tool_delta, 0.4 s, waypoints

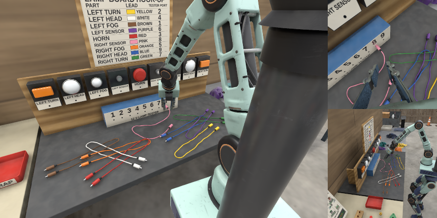R 18 453 779, -1 88 47, 100 0 1, 28. Base. Camera 558, -1 52 86, 100 1 0

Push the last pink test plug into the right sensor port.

R442494486476503544500 B500500500
